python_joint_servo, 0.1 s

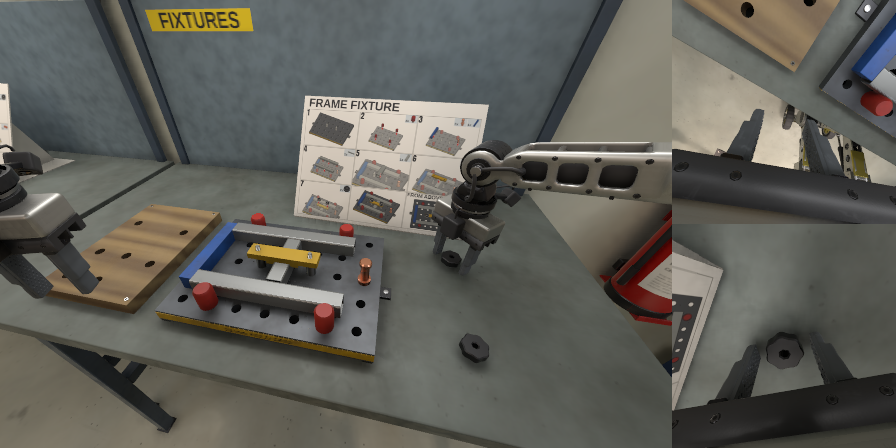R joints 102 51 -114 92 -83 76 -75, 478 -284 18, 0 0 -100, -91 -40 0, 58. L joints 100 73 -85 115 99 -102 -136, 375 322 132, 0 0 -100, 2 -100 0, 46. Torso joints 356. Base. Head -6 37. Camera 126 -9 393, 79 -8 -61, -10 -100 0
right.servo_j([1.788, 0.894, -1.988, 1.614, -1.442, 1.325, -1.311])
right.gripper.move(0.058)
left.servo_j([1.740, 1.266, -1.485, 2.003, 1.723, -1.775, -2.365])
left.gripper.move(0.046)
torso.move(0.356)
base.move(0.000, 0.000, 0.000)
head.move(-0.100, 0.650)

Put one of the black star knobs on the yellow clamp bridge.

right.servo_j([1.788, 0.894, -1.988, 1.614, -1.442, 1.325, -1.302])
right.gripper.move(0.024)
